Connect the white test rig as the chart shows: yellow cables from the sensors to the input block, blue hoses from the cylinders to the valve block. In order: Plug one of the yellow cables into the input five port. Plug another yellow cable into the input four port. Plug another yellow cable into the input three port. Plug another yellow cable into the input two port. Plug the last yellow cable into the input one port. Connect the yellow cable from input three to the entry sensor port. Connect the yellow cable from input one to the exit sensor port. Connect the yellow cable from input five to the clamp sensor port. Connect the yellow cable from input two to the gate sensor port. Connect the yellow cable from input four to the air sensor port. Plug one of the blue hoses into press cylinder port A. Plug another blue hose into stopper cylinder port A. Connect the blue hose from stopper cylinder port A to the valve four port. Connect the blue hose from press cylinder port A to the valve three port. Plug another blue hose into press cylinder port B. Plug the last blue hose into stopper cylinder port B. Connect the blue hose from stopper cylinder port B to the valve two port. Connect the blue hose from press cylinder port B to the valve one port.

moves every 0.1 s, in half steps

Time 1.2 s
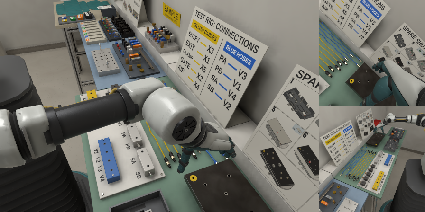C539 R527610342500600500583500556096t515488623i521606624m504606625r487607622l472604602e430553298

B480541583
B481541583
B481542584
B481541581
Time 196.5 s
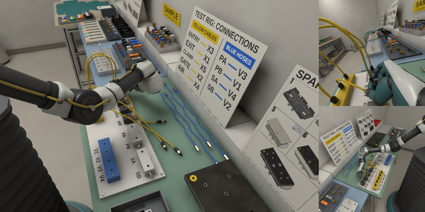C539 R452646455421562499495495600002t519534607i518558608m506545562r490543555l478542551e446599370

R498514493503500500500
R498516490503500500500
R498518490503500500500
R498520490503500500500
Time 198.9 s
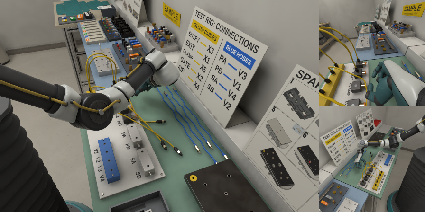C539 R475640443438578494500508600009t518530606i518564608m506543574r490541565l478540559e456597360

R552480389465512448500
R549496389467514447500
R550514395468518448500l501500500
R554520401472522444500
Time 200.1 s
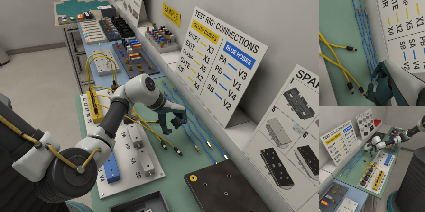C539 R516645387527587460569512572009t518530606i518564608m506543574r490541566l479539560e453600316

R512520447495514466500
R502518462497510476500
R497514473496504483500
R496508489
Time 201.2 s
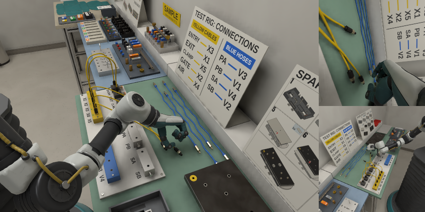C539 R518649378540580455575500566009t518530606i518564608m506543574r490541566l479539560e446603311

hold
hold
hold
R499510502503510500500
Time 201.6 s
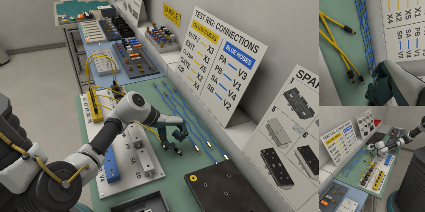C539 R518649378539580454576500565009t518530606i518564608m506543574r490541566l479539560e446603311

R500526500506518502500
R499536502503516503500
R499536502502506501500
R499530502
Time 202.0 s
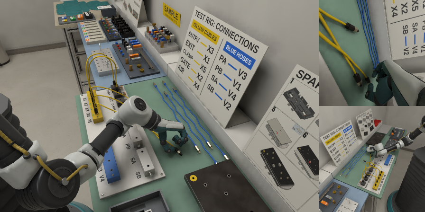C539 R518656378534581453581500559009t518530606i518564608m506543574r490541566l479539560e443607316

R500522500
R499514502
R499510502
hold
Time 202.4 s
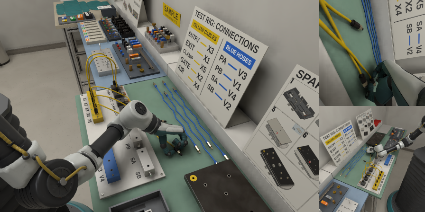C539 R518659378535581453581499559009t517530606i518564607m506543574r490541566l479539560e441608317

hold
hold
Rt500505500i500495500
R497500500
hold
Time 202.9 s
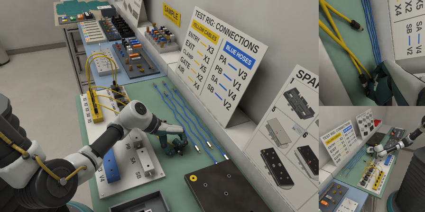C539 R518659378535581454581499559003t517534606i518561608m506543574r490541566l479539560e441608317

Ri501495500
Rt501505497i501493497m500500499r500500499l500500499
Rt502513492i503486492m500500497r500500497l500500497
Rt503520487i504481487
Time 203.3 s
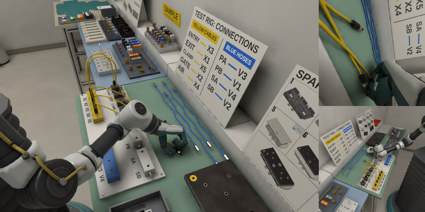C539 R518659378535581454581499559001t518535606i519559607m506543572r490541564l479539558e441608317

Rt503519488m500500497r500500497l501500497
R497498500t503521487i503479486m500500497r500500497
R498492499m500500497l501501498
R498482499m500500497r500500497l500500498
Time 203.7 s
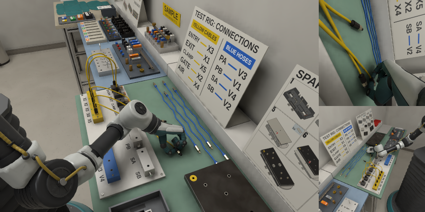C539 R518659378534582453581500559001t518535606i519559608m506544568r491540561l479540555e441608317

R499472502t502517489i503482489m500500497l500500498
R499464502t501513492i502486492m500500497r500500497l500500498
R497464500t500509494i501490494m500500497l500501498
R497468500i500490494m500500497r499501497l500501498
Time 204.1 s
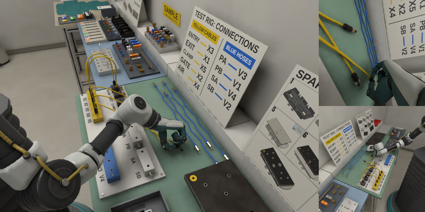C539 R518653378535581453581499559001t517535606i519559608m506544564r491540558l479540552e444606315

R499476502t501509496m500501498
hold
R499492502m500501499r500502499l500501499
hold
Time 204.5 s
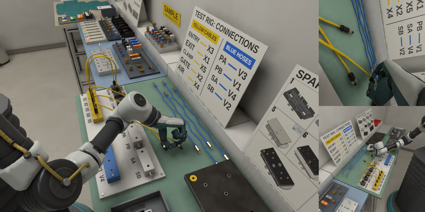C539 R518651378535581453581500559002t517534606i518559608m506545563r490542556l478541551e445605314

R499496502
hold
R499492502499502502500
R496468510499502510500
R493436517500502518500
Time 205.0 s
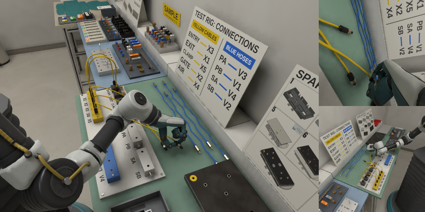C539 R517649378532582453581502558002t517534606i518559608m506545562r490543556l478541550e446604315

R483408528496498529500t501511494i502489493
R473394534494494534500t502513493i503487492
R462386546494486540500t502515491i503485490
R455386554496478544500t503517490i504483489
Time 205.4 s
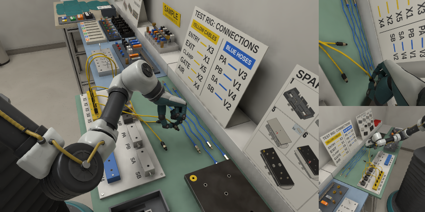C539 R513631384517586452577519561002t518534606i518558608m506545562r490543556l478541550e459595318

R449394567502470547500t502519488i504482487
R444408579510466549500t503521487i504480486
R441430592519464551500
R438448598525464554500
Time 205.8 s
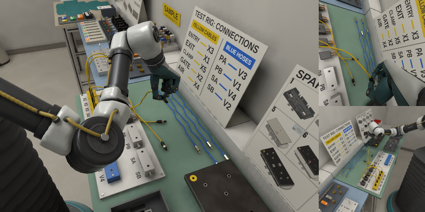C539 R502614398499591458552536577002t519534606i518558608m506545562r490543556l478541550e469586327

R435470602531466556500
R430486604535468557500
R429506600535470557500
R424522596535470560500
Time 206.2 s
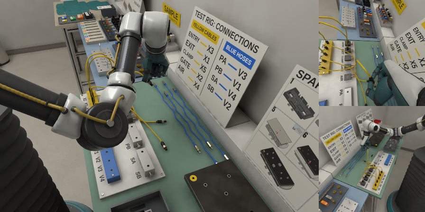C539 R489611418473592474520532592002t520534607i518558608m506545562r490543556l478541550e468588340

R419542589532472560500
R416556581532476560500
R416568572529482558500
R416574562529486555500t500521486
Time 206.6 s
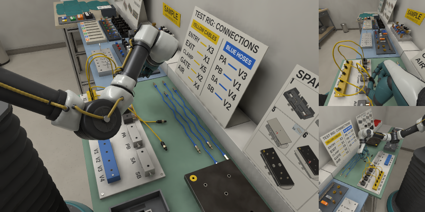C539 R472620434442580484494515599002t520534607i518558608m506545562r490543556l478541550e461594351

R421576545523490547500
R430574529518494537500
R447568515510498525500
R466558505507500514500
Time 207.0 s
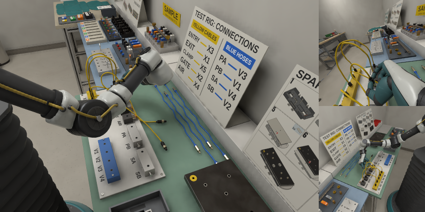C539 R458634442423563489486500599002t519534607i518558608m506545562r490543556l478541550e453599358

R483542501
R493530499t500518489i504484489l500501500
R497514500t499513492i503487492m500501499r500501499l500501499
Rt498509494i502491494
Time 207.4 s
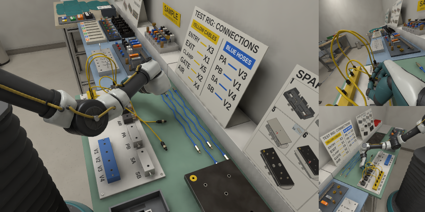C539 R457641442422561490487499599002t519534607i518558608m506545562r490543555l478542550e451600360

hold
R497496497t499510495m500500501l500500501
hold
hold
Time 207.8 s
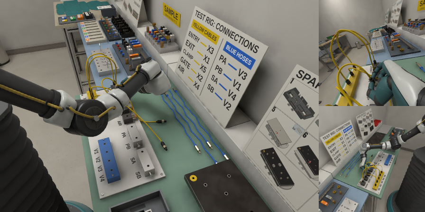C539 R457641442422561490487499599002t517534606i518558608m506546562r490544555l478542550e451600360

hold
hold
hold
hold
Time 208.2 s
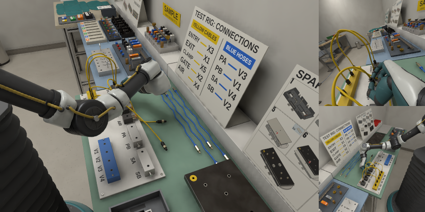C539 R457641442422561490487499599002t517535606i518558608m506546562r490544555l478542551e451600360

R497496497
hold
hold
hold
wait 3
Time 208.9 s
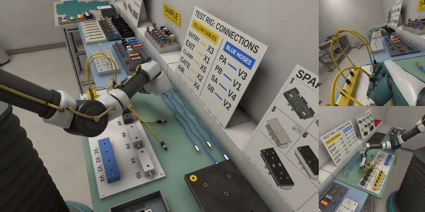C539 R457641442422561490487499599002t517535605i518558608m506546562r490544555l478542551e451600360

R491500498498504496500
R486504498497506492500
R487508497
R491506498500502494500t501508497i502490494r500500501
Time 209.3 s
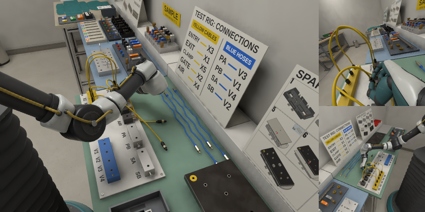C539 R455643441424564491489501599002t517535606i518558608m506546562r490544555l478542551e450602357

R496508499
R497508500
R498506499
R498504499
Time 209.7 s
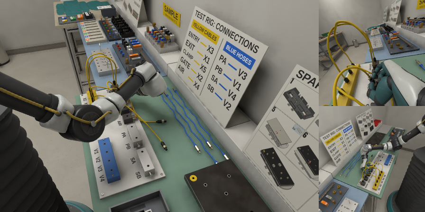C539 R455645442424565492490501599002t517534606i518558608m506546562r490544556l478542551e449602357

R498502499
R501502498
R503500500
R504502498t501510496i502489493
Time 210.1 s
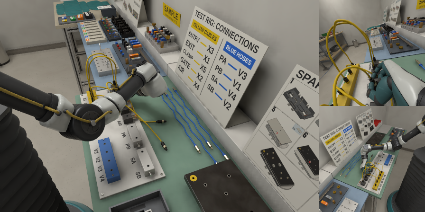C539 R455645442424565492490501599002t517534606i518558608m506546562r490544556l478542551e449602358

R504502498t502512494i503487491
R504502498t501515493i503485490
R506502500t502517491i504483489
Rt502519489i504482487
